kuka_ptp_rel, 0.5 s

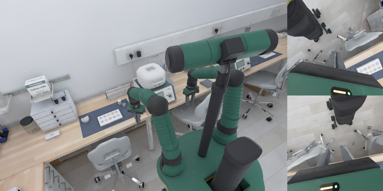R joints 26 3 27 116 -2 61 1, 401 -198 252, 0 0 -100, -1 100 0, 40. L joints 19 10 16 107 -3 63 -47, 439 231 253, 0 0 -100, 70 72 0, 7. Torso joints 675. Base. Camera -309 456 1115, 72 -28 -63, -43 -90 -10

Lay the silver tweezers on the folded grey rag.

R: PTP_REL {A1 -0.03, A2 -0.01, A3 0.02, A4 0.00, A5 -0.01, A6 0.01, A7 0.06}
L: PTP_REL {A1 0.03, A2 0.01, A3 -0.02, A4 0.00, A5 0.02, A6 -0.01, A7 -0.06}
L: GRIP(4.7)
SET_base({forward -15.4, left -119.6, turn_left 0.00})
